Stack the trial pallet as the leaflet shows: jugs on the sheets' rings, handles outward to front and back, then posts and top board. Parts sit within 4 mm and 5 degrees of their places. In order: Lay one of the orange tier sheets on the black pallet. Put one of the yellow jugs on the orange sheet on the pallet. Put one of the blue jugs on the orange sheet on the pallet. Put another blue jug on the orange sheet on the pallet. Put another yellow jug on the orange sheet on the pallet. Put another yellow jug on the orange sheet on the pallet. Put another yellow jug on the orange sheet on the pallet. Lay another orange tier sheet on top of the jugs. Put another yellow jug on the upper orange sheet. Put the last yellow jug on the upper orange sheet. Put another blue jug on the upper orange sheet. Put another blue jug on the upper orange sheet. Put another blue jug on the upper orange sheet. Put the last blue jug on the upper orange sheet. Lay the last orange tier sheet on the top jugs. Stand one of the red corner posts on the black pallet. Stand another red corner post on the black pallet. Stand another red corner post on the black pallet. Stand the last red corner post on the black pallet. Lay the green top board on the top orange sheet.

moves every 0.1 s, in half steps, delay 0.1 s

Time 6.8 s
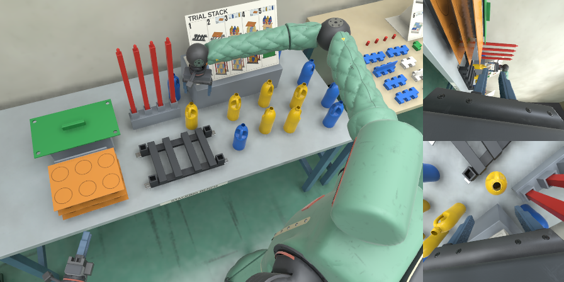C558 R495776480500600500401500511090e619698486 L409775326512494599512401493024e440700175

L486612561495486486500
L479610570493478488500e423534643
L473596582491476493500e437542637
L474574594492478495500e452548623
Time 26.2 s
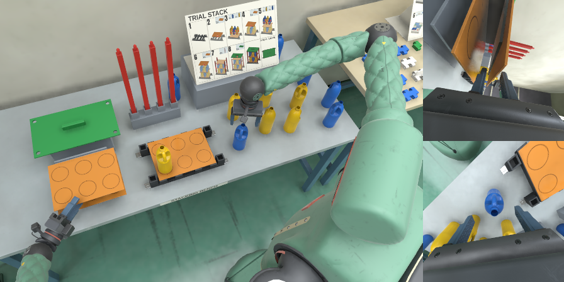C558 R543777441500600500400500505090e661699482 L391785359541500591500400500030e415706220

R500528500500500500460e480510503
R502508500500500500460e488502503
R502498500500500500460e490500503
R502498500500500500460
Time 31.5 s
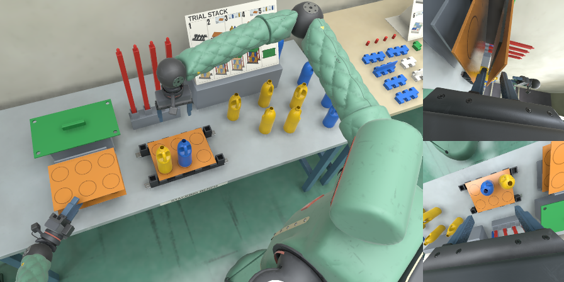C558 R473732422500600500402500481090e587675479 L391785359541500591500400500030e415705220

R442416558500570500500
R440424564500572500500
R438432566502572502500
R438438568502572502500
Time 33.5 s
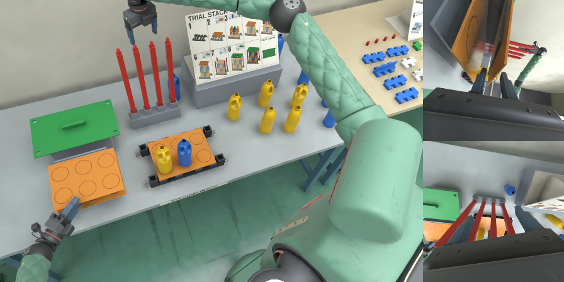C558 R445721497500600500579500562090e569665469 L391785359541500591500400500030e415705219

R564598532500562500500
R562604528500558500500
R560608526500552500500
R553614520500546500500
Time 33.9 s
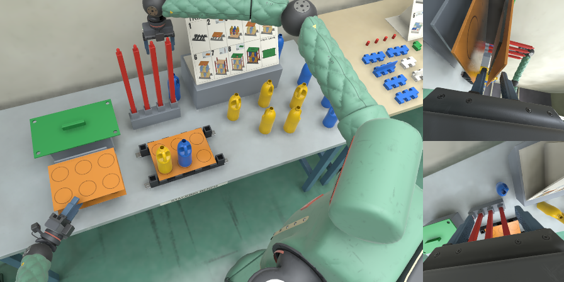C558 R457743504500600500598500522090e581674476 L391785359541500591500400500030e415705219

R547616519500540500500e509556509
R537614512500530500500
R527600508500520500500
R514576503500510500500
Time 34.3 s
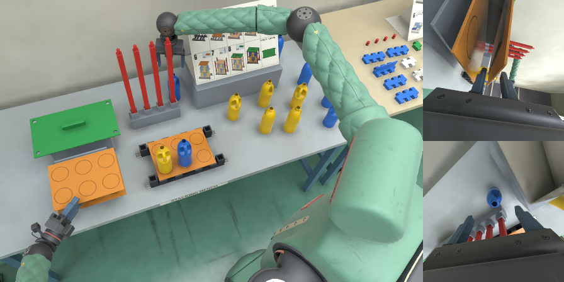C558 R466767508500600500600500496090e588683480 L391785359541500591500400500030e415705219

R508548501
R504518498
hold
R502496500
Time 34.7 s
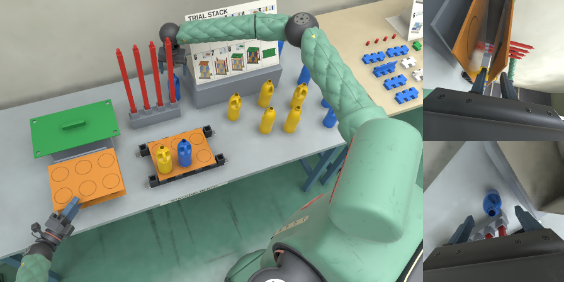C558 R467777508500600500600500493090e588689480 L391785359541500591500400500030e415705219

hold
R502498500500502500500
R502502500500508500500
R502508500500516500500
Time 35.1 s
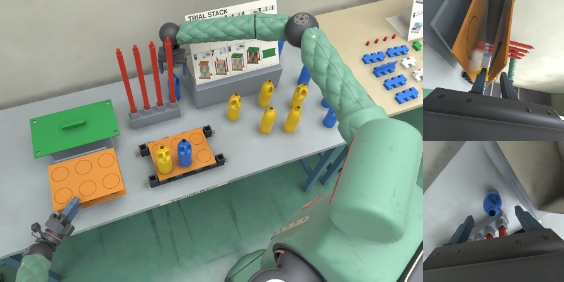C558 R467777508500600500600500490090e588689480 L391785359541500591500400500030e415705220

R500514500500528500500
R500518500500534500500
R500516500500530502500
R502510500500520502500
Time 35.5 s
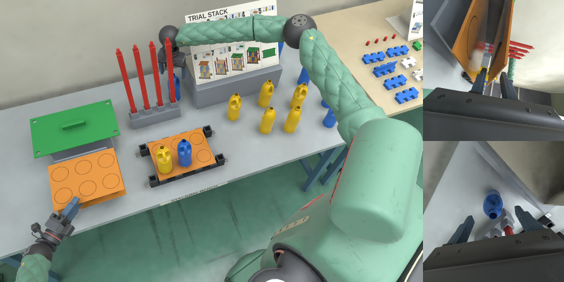C558 R466780508500600500596500472090e587691480 L391785359541500591500400500030e415705219

R502502500500510500500
R502498500
hold
hold
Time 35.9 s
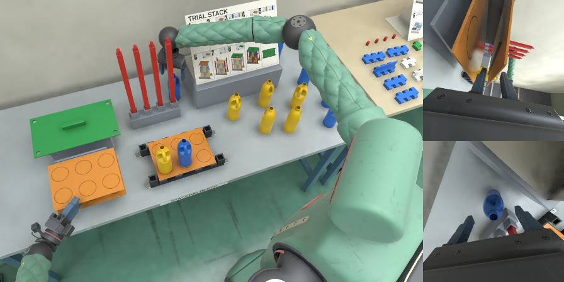C558 R466782508500600500594500465090e586692480 L391785359541500591500400500030e415705219

R506498502500500500460
R506498502500500500460
R504496502500500500460
R504496500500500502460
R504496500500500502460
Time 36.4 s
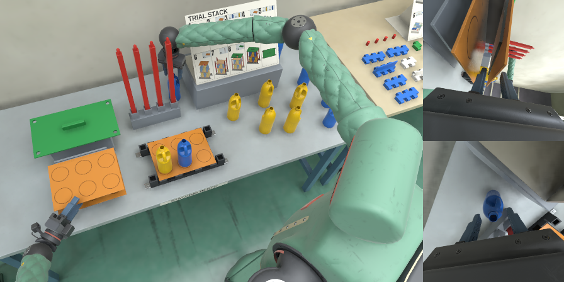C558 R466782508500600500594500465049e586692480 L391785359541500591500400500030e415705219

R504498500500500500472
hold
hold
hold
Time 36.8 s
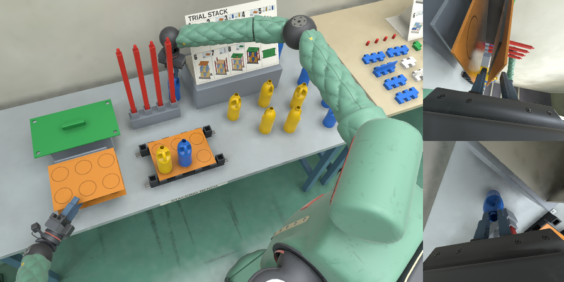C558 R466782508500600500594500466018e587692480 L391785359541500591500400500030e415705219

R502496500
R502488500500488500500
R502478500500472500500
R502466500500452500500
R500456498500436500500
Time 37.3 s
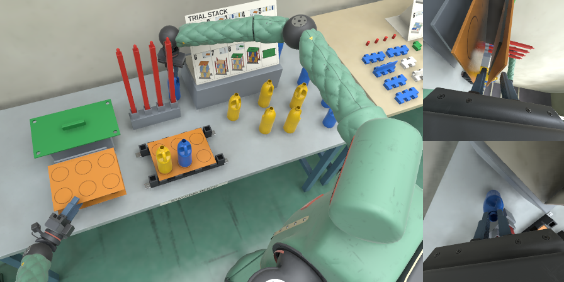C558 R466779508500600500598500479018e587690480 L391785359541500591500400500030e415705219

R502434498500432500500e484484495
R504410500500440500500e488470495
R504382500500460502500e492454495
R506372496498484500500
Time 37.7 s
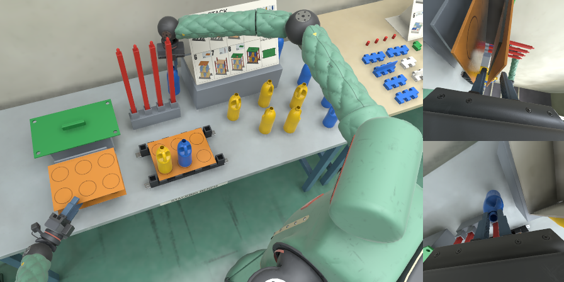C558 R466764508500600500597500524018e590682480 L391785359541500591500400500030e415706220

R512366493498494500500
R519378489500494500500
R525396484500492500500
R527412478500488500500
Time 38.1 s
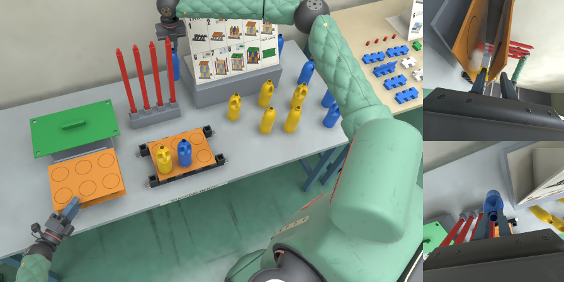C558 R468740507500600500595500530018e593673480 L391785359541500591500400500030e415705220

R532428474500486500500
R538436469500484500500
R543458455498478500500e524486502
R548476443498472498500e530488502
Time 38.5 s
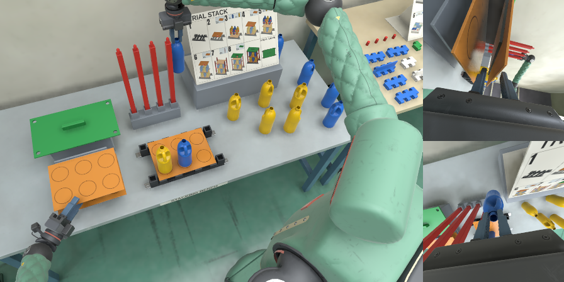C558 R474724501499600501592500539018e601666481 L391785359541500591500400500030e415705220

R544494437500468498500
R534504434500468500500
R521514424498466500500
R512520417498464500500
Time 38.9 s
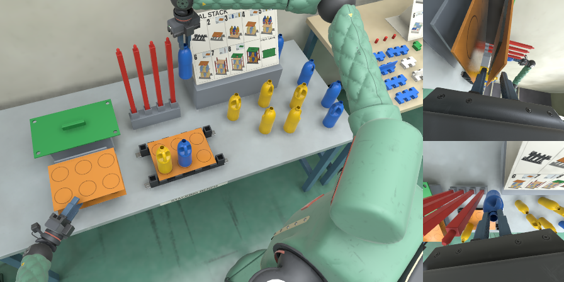C558 R482722488500600501581500559018e610664482 L391785359541500591500400500030e415706220

R498524404500462500500
R487526391500460500500
R481526389498462500500e445510494
R479528389498466500500
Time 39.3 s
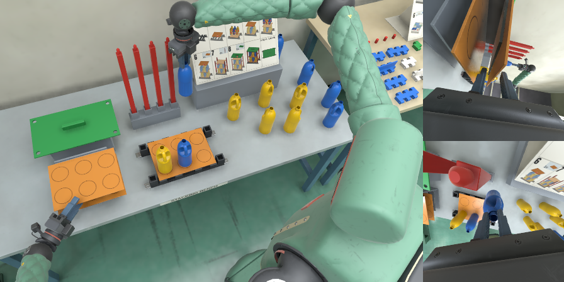C558 R482727468500600501562500579018e609666482 L391785359541500591500400500030e415706220

R481536399500472500500
R486544415500476500500
R491552428498480500500
R494554444498486500500
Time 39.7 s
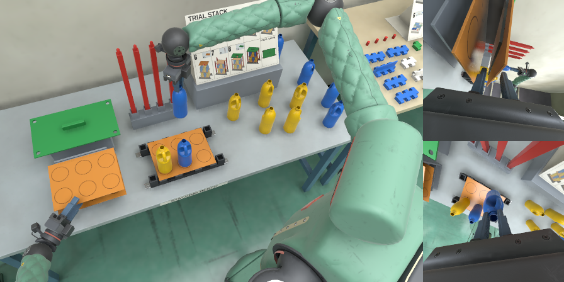C558 R477735447500600500543499590018e600668481 L391785359541500591500400500030e415706220

R495568452500488500500e460532497
R497580458500488502500e460540497
R498588472500492502500e466546498
R499586482
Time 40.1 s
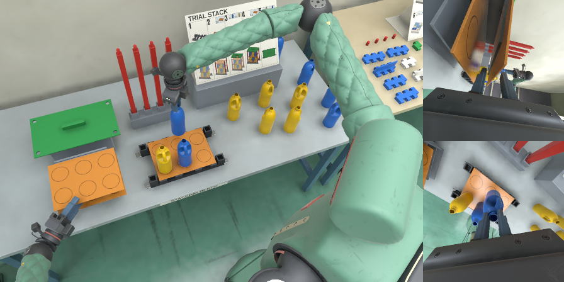C558 R476750436500600500534500594018e593674480 L391785359541500591500400500030e415705220

R501568492500498500500
R504546498
R504520500
hold
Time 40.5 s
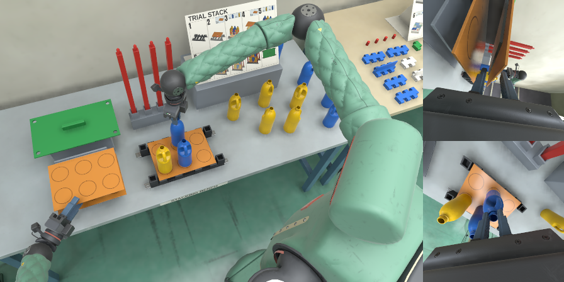C558 R475766434500600500532500595018e590681480 L391785359541500591500400500030e415705220

hold
hold
R502504500
R500512502
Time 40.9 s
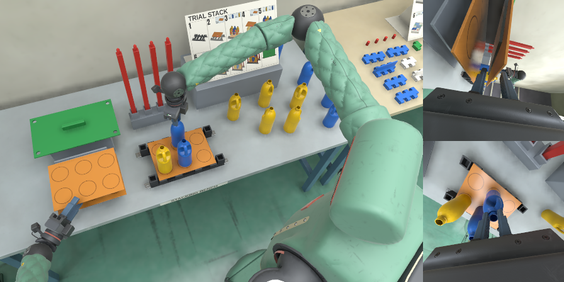C558 R475767434500600500532500595018e590682480 L391785359541500591500400500030e415705220

R500514502
R500510502500502500500
R502504500
hold
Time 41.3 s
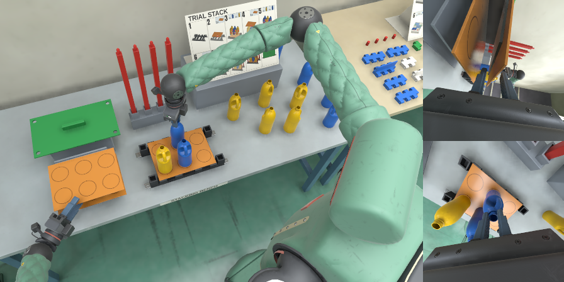C558 R475770434500600500532500595018e589683480 L391785359541500591500400500030e415705220

hold
hold
R502498500500500500540
R502498500500500500540
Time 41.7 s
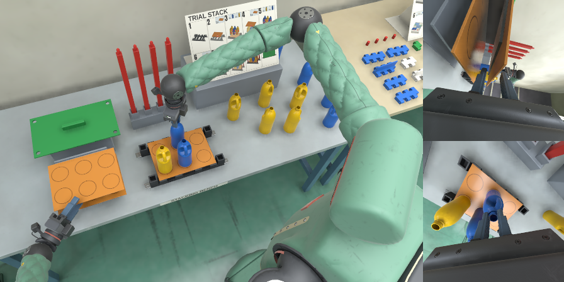C558 R475770434500600500532500595024e589683480 L391785359541500591500400500030e415705220

R502498500500500500540
R504498500500500500540
R504498500500500500531
hold
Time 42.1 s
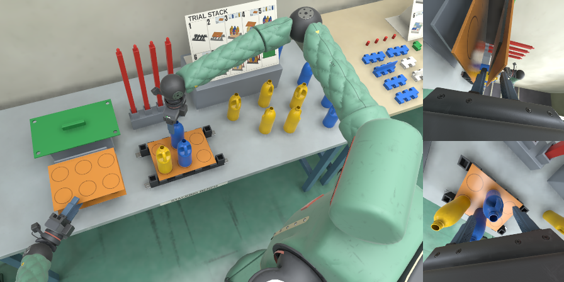C558 R475770434500600500532500595090e589683480 L391785359541500591500400500030e415705220

R502496500
hold
R502486500
R504470500
R510454505500488502500
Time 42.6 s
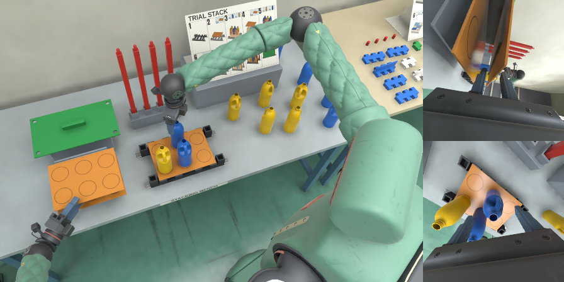C558 R475768434500600500532500595090e589683480 L391785359541500591500400500030e415705220

R525444514500470502500
R544444525500450500500e539478507
R559450536500432500500e553486511
R569464543500422500500e567496514
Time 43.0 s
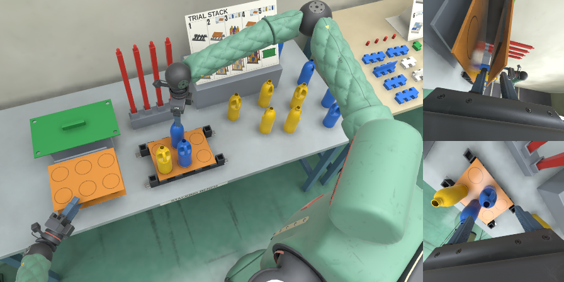C558 R481758438500600500506500600090e596678482 L391785359541500591500400500030e415705220

R576472551500418500500e575500513
R580482555500418498500
R582492559500420498500
R582500559500422500500
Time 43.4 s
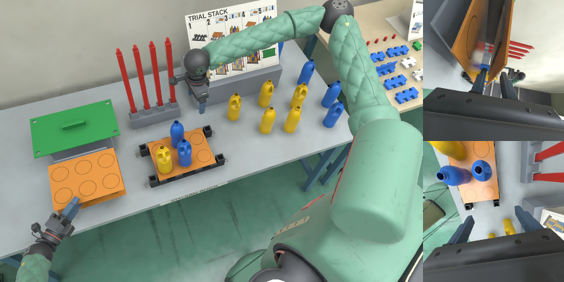C558 R496753449500600500449500586090e614677485 L391785359541500591500400500030e415706220

R586508562500422500500
R586514562500422498500e580518501
R584520565500422498500e576514497
R580524563500420500500
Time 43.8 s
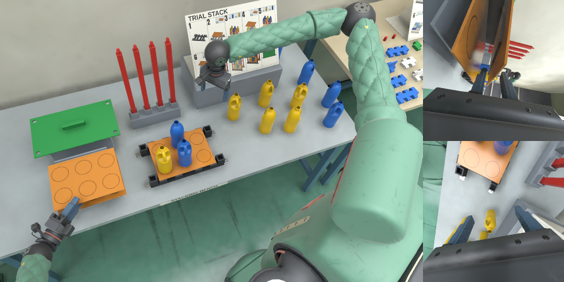C558 R514755462500600500411500545090e635681485 L391785359541500591500400500030e415706220

R576532557500420500500
R572538553500420500500
R563542550500420500500e546520493
R557548544500422500500
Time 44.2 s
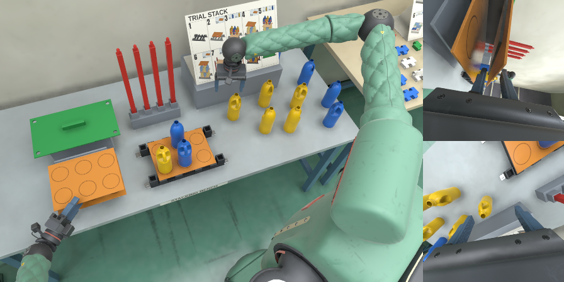C558 R529763474500600500401500488090e652686484 L391785359541500591500400500030e415706220

R548552535500430500500
R536550524502448500500
R519540513502472500500
R508528505500488500500
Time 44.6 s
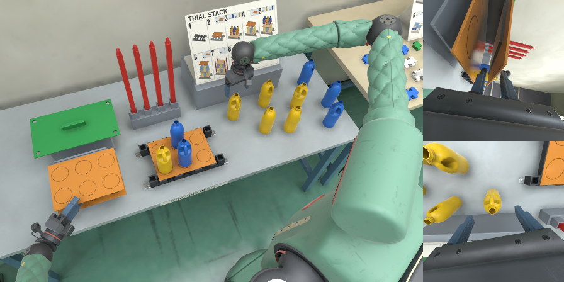C558 R537774481500600500416500446090e661690482 L391785359541500591500400500030e415706220

R504512502
hold
hold
R502516500500500500460
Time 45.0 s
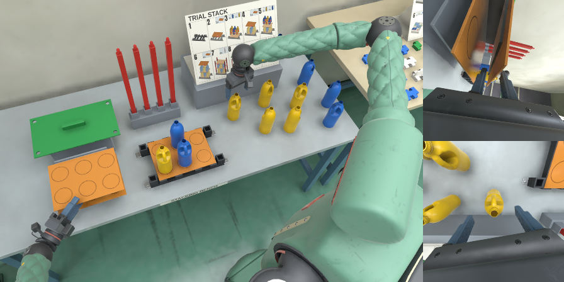C558 R538777481500600500418500443090e662691482 L391785359541500591500400500030e415706220

R500532502500500500460
R500526502500500500460e478508505
R502506502500500500460e484500505
R502498500500500500460e486498503
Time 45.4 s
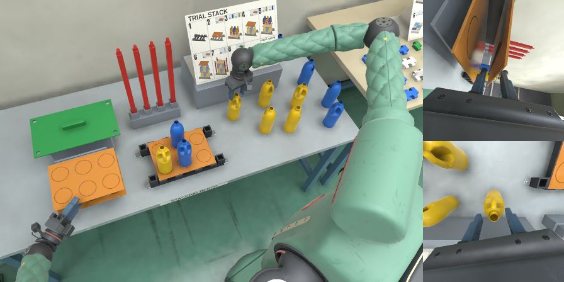C558 R538782482500600500418500443050e660693482 L391785359541500591500400500030e415706220

R504498498500500500460
R502498500500500500460
R500496500500500502477
R502498500
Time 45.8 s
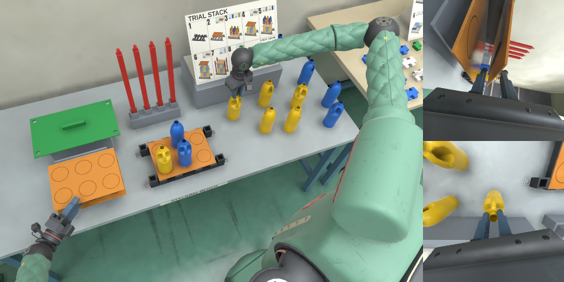C558 R538781482500600500418500443018e660692482 L391785359541500591500400500030e415705221

R504496500
R502480498
R497462492
R486446471
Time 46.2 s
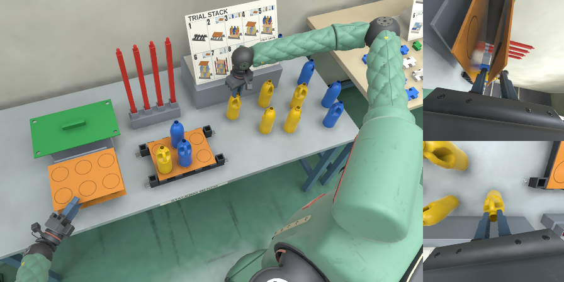C558 R537779481499600500418499443017e661692482 L391785359541500591500400500030e415705221

R470436446
R454436419500502498500e435474512
R447446403e421470513
R441450394500502500500
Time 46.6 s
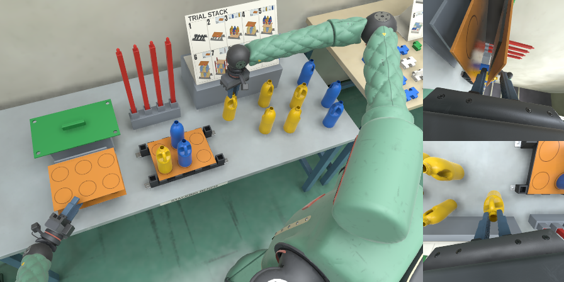C558 R530768469500600500417500444017e655688483 L391785359541500591500400500030e415705220

R441452394500502502500
R445462391500504500500
R447472391e396482507
R445484389498504500500e386486502
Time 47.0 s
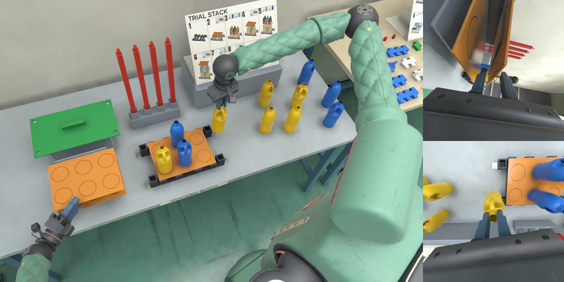C558 R517759445500600501416501446017e638683485 L391785359541500591500400500030e415706220

R443500392e382498498
R452522405500502502500e393512495
R461534422500502502500e405518492
R479538453
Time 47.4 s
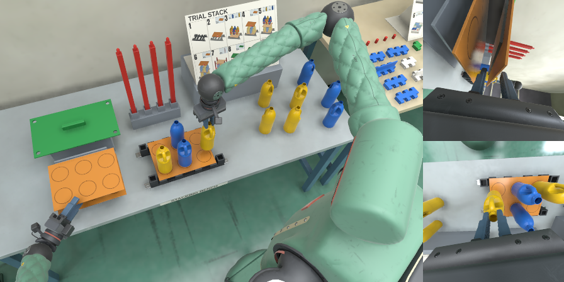C558 R505762422500600501415501448017e612682485 L391785359541500591500400500030e415706220

R495532480
R502518496
hold
R502498500
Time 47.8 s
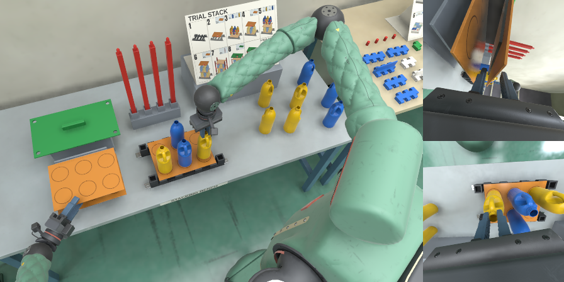C558 R504767420500600500414500448017e609684485 L391785359541500591500400500030e415706220

hold
R502498500500504500500
R504502498500516500500
R506508498500526500500
